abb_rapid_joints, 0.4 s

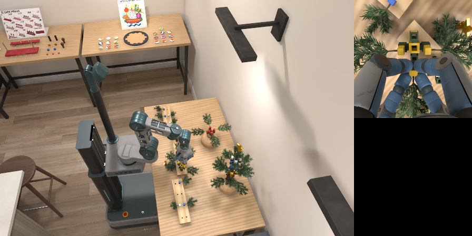R joints 17 0 -15 132 0 64 -106, 445 -116 153, -1 0 -100, 1 100 0, 13, tips 0 -14 157, 15 0 157, 0 18 157, -17 0 157. Torso joints 595. Base. Camera 303 -984 1665, 7 63 -77, 99 -12 -1
MoveAbsJ [16.8,-0.3,-15.5,131.7,0.3,64.0,-106.4], vmax, fine, tool0;
g_MoveTo 12.6;
Set_thumb [0.0,-14.0,156.9];
Set_index [14.7,0.0,156.5];
Set_middle [0.0,17.6,157.5];
Set_ring [-16.7,0.0,156.9];
Set_torso [594.8];
Set_base [0.0,0.0,0.0];

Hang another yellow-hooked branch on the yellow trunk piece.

MoveAbsJ [16.9,-0.5,-15.5,132.7,0.2,62.7,-106.9], vmax, fine, tool0;
g_MoveTo 0.1;
Set_thumb [-1.0,-5.0,151.9];
Set_index [1.7,2.0,148.6];
Set_middle [-2.0,-0.5,147.5];
Set_ring [0.2,2.0,148.1];
